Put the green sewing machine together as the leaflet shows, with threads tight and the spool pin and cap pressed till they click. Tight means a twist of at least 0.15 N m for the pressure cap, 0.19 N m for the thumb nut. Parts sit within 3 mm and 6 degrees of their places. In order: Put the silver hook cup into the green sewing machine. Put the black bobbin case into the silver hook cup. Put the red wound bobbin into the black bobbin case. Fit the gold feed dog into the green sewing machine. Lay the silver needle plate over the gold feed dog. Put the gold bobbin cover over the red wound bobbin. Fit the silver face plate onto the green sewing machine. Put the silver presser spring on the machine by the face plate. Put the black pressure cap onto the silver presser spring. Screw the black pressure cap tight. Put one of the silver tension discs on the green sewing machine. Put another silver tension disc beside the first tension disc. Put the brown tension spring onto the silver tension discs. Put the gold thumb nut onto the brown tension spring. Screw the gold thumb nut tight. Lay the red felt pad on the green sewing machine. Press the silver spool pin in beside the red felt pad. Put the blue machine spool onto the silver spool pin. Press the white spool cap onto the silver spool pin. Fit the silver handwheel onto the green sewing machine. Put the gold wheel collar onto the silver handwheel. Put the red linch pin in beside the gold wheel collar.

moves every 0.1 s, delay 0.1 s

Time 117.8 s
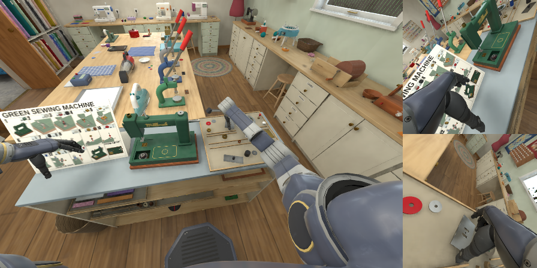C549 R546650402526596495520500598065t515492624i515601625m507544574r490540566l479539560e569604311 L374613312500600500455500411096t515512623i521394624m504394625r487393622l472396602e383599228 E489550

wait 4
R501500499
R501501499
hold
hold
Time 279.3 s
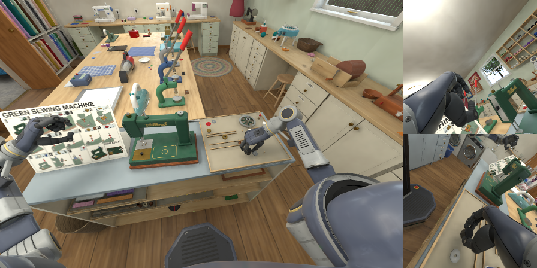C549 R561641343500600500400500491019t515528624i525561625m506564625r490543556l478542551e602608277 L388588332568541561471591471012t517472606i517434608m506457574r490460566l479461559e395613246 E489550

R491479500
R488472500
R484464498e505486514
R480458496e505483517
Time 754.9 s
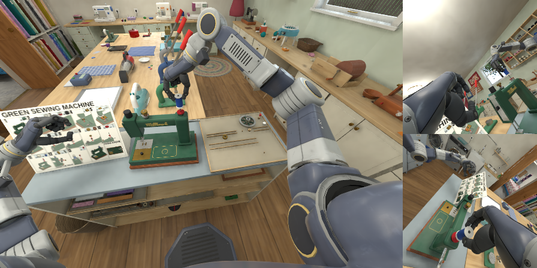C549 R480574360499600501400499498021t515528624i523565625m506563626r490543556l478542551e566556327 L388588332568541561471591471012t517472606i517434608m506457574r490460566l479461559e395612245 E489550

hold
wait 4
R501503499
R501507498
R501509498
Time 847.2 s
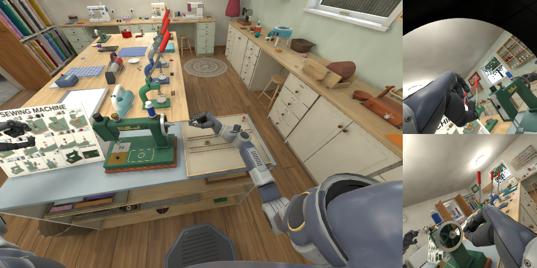C549 R490608358401506486485463591000t515542624i523550625m506549625r490540560l479540554e568630271 L358588326568541561471591471012t517472606i517434608m506457574r490460566l479461559e380584256 E489550

R480498496496503504500l500501498
R479499497r500501498
R482499497r500501498l500501499
R487499498l500501499
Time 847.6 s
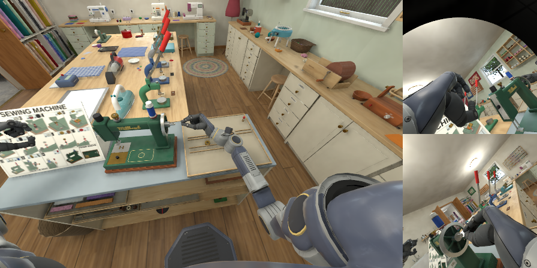C549 R480607357401500489490467594000t515542624i523550625m506549625r490542557l478541552e563632269 L358588327568541561471591471012t517472606i517434608m506457574r490460566l479461559e380584256 E489550

R493500498r500501499
R498500498r499501499
hold
R501499499
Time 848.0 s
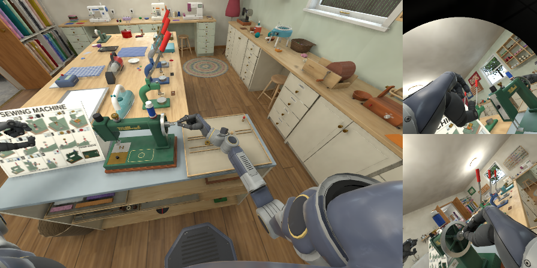C549 R478607357401500489490467594000t515542624i523550625m506549625r490542556l478542551e563632269 L358588327568541561471591471012t517472606i517434608m506457574r490460566l479461559e380584256 E489550

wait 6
R504499499501500499500t501507497i499498498m500498498r500500501
R508499499502499498500t500495500i501508501m500509501r501498503l501498503
R513499499504497496500t500482501i502519501m500521502r501498506l501498506e509496506
R517499500505496495500t500477501i501522501m500518501r500498509l501498507e513495509
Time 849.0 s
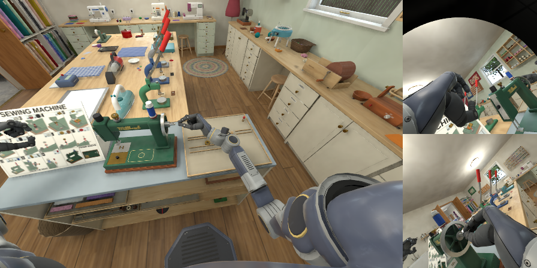C549 R479607357401502489489465593000t515542624i523551625m506551624r490542557l478542551e563632269 L358588327568541561471591471012t517472606i517434608m506457574r490460566l479461559e380584256 E489550

R519499502506495493500i500517500m500516500l500499505e514494513
R518500503507493491500i499509499m500508499l500499503
R515504503509492489500
R511507502510492488500
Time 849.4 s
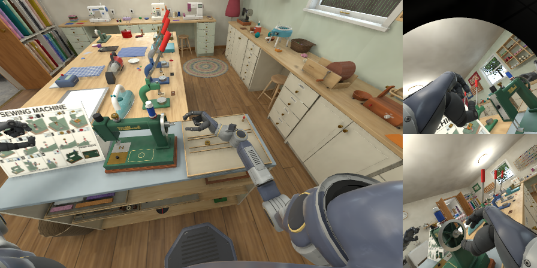C549 R486608358403514482478459588038t515520625i524573626m506572625r490540565l479539559e569629274 L358588327568541561471591471012t517472606i517434608m506457574r490460566l479461559e380584257 E489550

R509507502510492488500
R508506502510491488500
R509506501510491488500
R509506501510492488500
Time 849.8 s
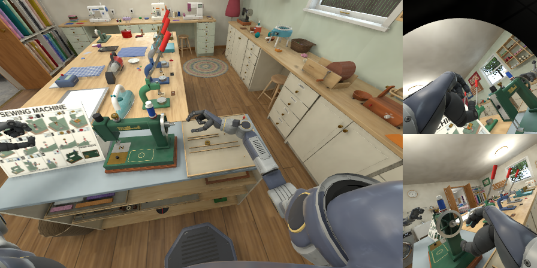C549 R490612359410534473459452578040t515519625i524574625m506574625r490540566l479539559e575624283 L358588326568541561471591471012t517472606i517434608m506457574r490460566l479461559e380584256 E489550

R508507501510492488500
R507507501510491487500
R507507501510491487500
R507507500510491488500e508483518
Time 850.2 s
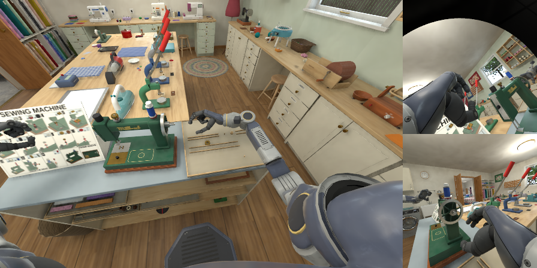C549 R494616359422555469440451564040t515519625i524574625m506574625r490540566l479539559e579618291 L358588326568541561471591471012t517472606i517434608m506457574r490460566l479461559e380584256 E489550

R507507500510492488500e508483516
R508507501510492488500
R508507500510491488500
R508507499510491488500
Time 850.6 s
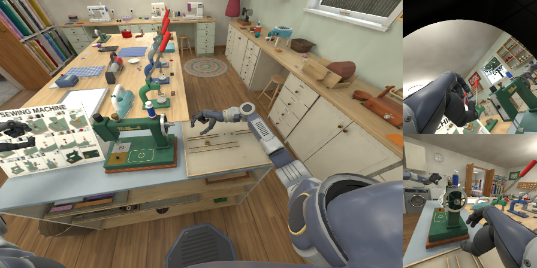C549 R497620360438573470424455548040t515519625i524574625m506574625r490540566l479539559e582612297 L358588326568541561471591471012t517472606i517434608m506457574r490460566l479461559e380584256 E489550

R507508500510492488500
R507509500510492488500
R508509500510492488500
R508509500510492488500
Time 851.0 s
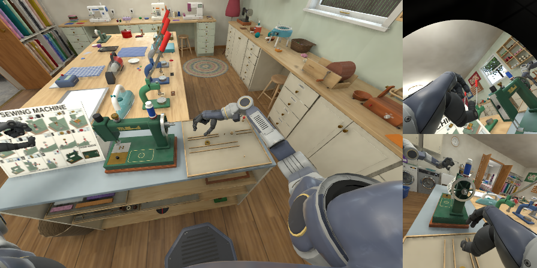C549 R502625361459588476410466529040t515519625i524574625m506574625r490540566l479539559e583605303 L358588326568541561471591471012t517472606i517434608m506457574r490460566l479461559e380584256 E489550

R507508499510491488500
R507508500510491488500e503485511
R507508500510492488500
R507508501510492488500
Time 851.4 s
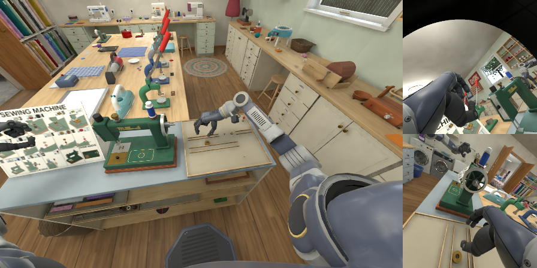C549 R505629361477596484403479514040t515519625i524574625m506574625r490540566l479539559e584601306 L358588326568541561471591471012t517472606i517434608m506457574r490460566l479461559e380584256 E489550

R506510500510491488500
R506514499510492488500
R506521499506495493500
R507525500502498498500
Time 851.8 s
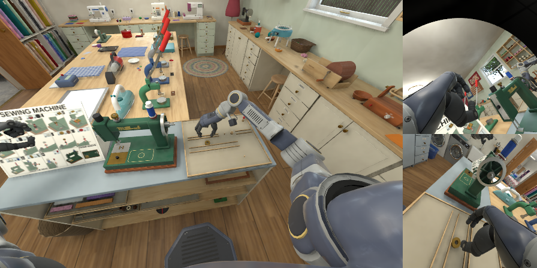C549 R508634362496600498400496500040t515519625i524574625m506574625r490540566l479539559e584597309 L358588326568541561471591471012t517472606i517434608m506457574r490460566l479461559e380584256 E489550

R507524501
R506520501
R504514500
R502507499
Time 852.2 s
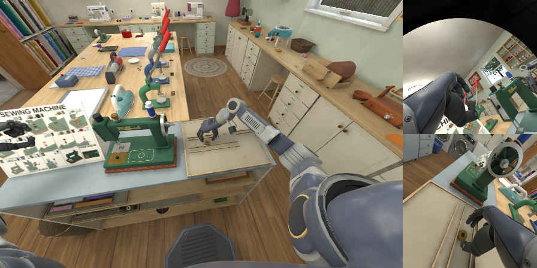C549 R510644363498600499400498498040t515519625i524574625m506574625r490540566l479539559e584601306 L358588326568541561471591471012t517472606i517434608m506457574r490460566l479461559e380584256 E489550

R501502499
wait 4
R501500499
hold
hold
hold
R500502500
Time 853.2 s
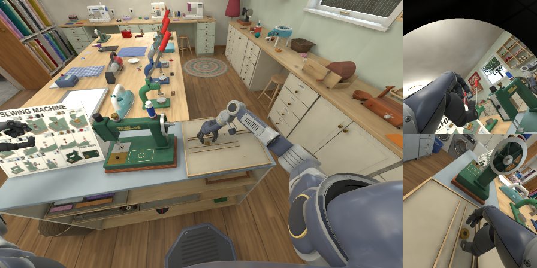C549 R510646363498600499400498498040t515519625i524574625m506574625r490540566l479539559e583602306 L358588326568541561471591471012t517472606i517434608m506457574r490460566l479461559e380584256 E489550

R499505501e498497503
R499507501
R500507500
R500507499
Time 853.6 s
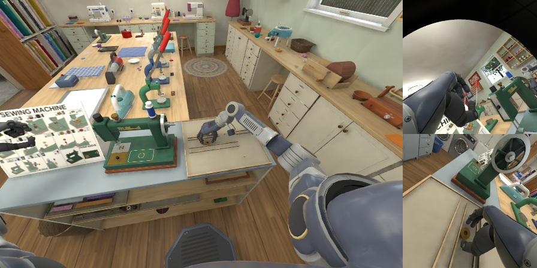C549 R510649364498600499400498498040t515519625i524574625m506574625r490540566l479539559e583602306 L358588326568541561471591471012t517472606i517434608m506457574r490460566l479461559e380584256 E489550

R500505499
R501503499
R501504499
Rt500501500
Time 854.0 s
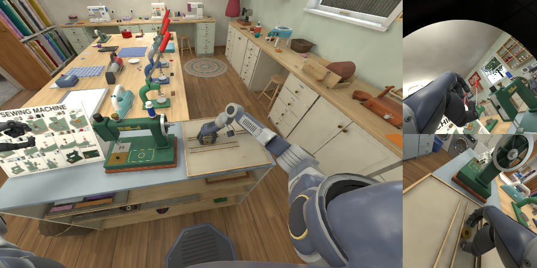C549 R510650364498600500400498498040t515519624i524574625m506574625r490540566l479539559e582602307 L358588326568541561471591471012t517472606i517434608m506457574r490460566l479461559e380584257 E489550

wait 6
R501503499t499502500
R501502499
hold
hold
Rt500505500i500495500m500495500
hold
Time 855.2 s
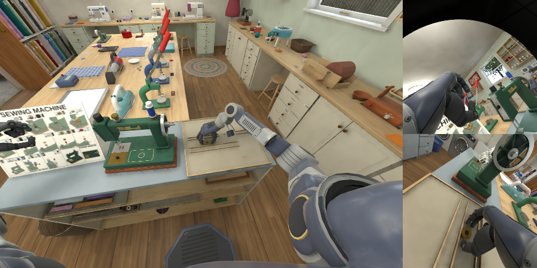C549 R510650364499600499400499498040t515519624i524574625m506574625r490540566l479539559e582602307 L358588327568541561471591471012t517472606i517434608m506457574r490460566l479461559e380584257 E489550

Ri500495500m500495500
R500502499t500506500i500495500m500495500
Ri500495500m500495500
Rt500506500i500495500m500495500
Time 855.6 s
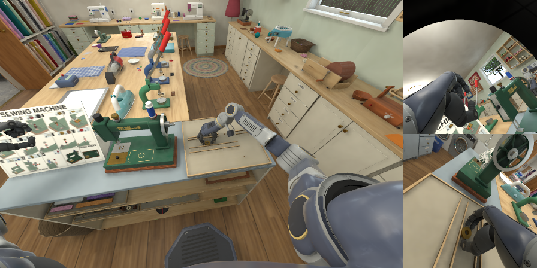C549 R510650364499600499400499498032t516520625i524568625m506567625r490540566l479539559e582602307 L358588327568541561471591471012t517472606i517434608m506457574r490460566l479461559e380584257 E489550

Rt499507499i500495500m500495500
Rt499508499i500495500m500495500
Rt500508499i500495500m500495500
Rt500503500i500500499m500498500
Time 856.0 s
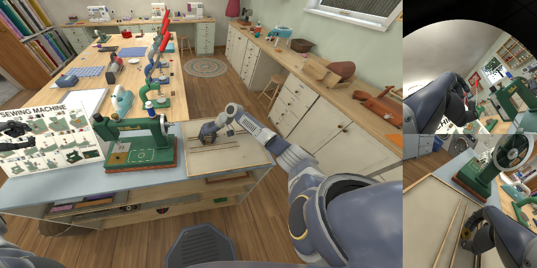C549 R509650364499600499400499498025t515522625i524563626m506562625r490540566l479539559e582602307 L358588327568541561471591471012t517472606i517434608m506457574r490460566l479461559e380584257 E489550

Rt500507499i499498499m500499499
Rt500512497i499496498m500497498r500501498l500501498
Rt501514497i499494499r500500497l501500497
Rm500496498l501500497
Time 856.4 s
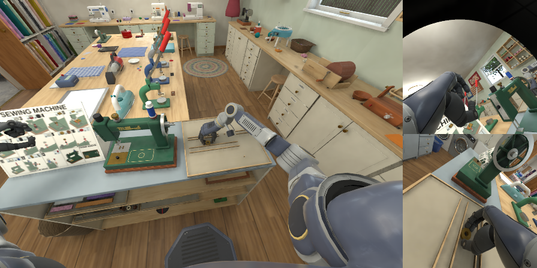C549 R509650364499600499400499498024t515522625i524562625m506561625r490540565l479539559e582602307 L358588326568541561471591471012t517472606i517434608m506457574r490460566l479461559e380584257 E489550

Rr500500497l501500498
Rr500500497l500500498
Rl500500498
Rr500500497l500500498
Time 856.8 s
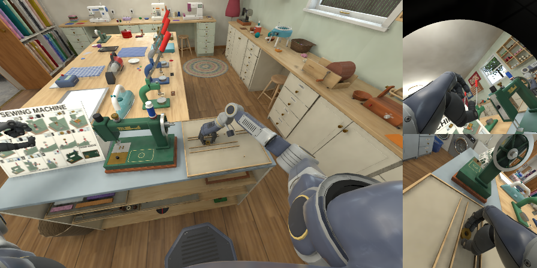C549 R509650364498600499400498498023t515523625i524562626m506561625r490540560l479539554e582602307 L358588326568541561471591471012t517472606i517434608m506457574r490460566l479461559e380584257 E489550

hold
R500501498r500501497l500501498
R500499498
R501496498
R501494499i499494498r500501499l500501499
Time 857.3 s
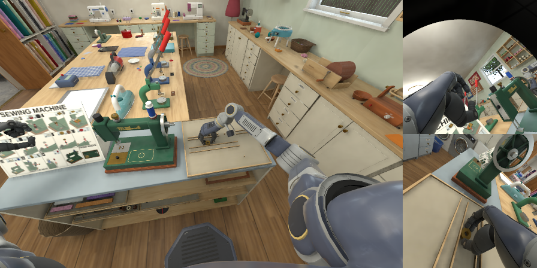C549 R509650363498600499400498498023t515524624i524562626m506561625r490541557l479540552e582602306 L358588326568541561471591471012t517472606i517434608m506457574r490460566l479461559e380584256 E489550

R501495502t501509498i499495498m500497499
R500497505r500502499
R499498509
R498499513r500501500
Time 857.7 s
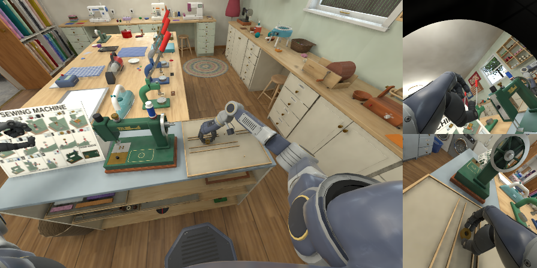C549 R509648365498600499400498498023t515524624i524562625m506561625r490542557l478541551e582601307 L358588326568541561471591471012t517472606i517434608m506457574r490460566l479461559e380584256 E489550

R497499515
R497499516
R497499515
R498499512
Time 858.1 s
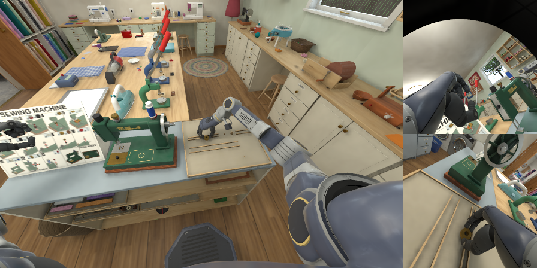C549 R507648372498600499400498498023t515524624i524562625m506561625r490543557l478541551e577599312 L358588326568541561471591471012t517472606i517434608m506457574r490460566l479461559e380584256 E489550

R500499508501505500500
R501500503500512500500
R502500500500517500500e511504493
R502499500500519500500
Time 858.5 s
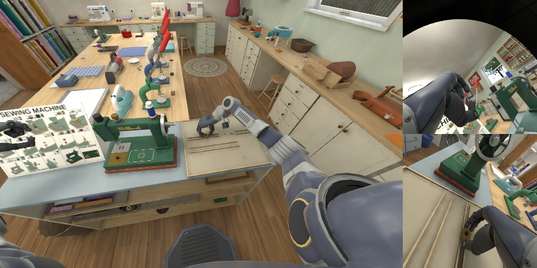C549 R507648376498600499400498510023t515524624i524562625m506561625r490543557l478541551e575598313 L358588326568541561471591471012t517472606i517434608m506457574r490460566l479461559e380584256 E489550

R502499500500519500500
R502500499500519500500
R502500499500518500500
R501499499500518500500
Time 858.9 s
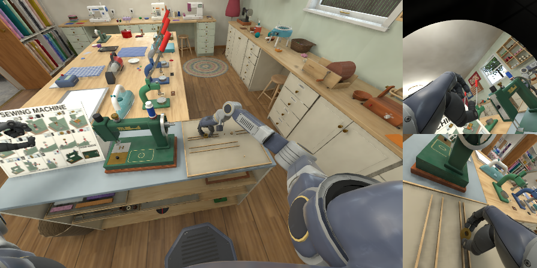C549 R507648376498600499409499541023t515524624i524562625m506561625r490543557l478541551e581601308 L358588326568541561471591471012t517472606i517434608m506457574r490460566l479461559e380584256 E489550

R501499499500519500500
R502499500500519499500e505501496
R502499500500519499500m500496499e503500498
R502499500500519500500t501511498i499494499
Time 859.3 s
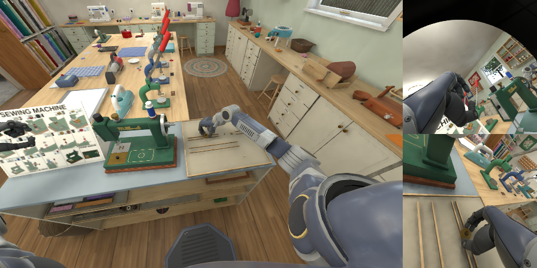C549 R508648376499600500422499562023t515524624i524562625m506561625r490543557l478541551e583602306 L358588326568541561471591471012t517472606i517434608m506457574r490460566l479461559e380584256 E489550

R501500499500518500500t501509499i500495499
R501500498500518500500
R502499498500519500500m499496498
R502499499500519500500l500500501
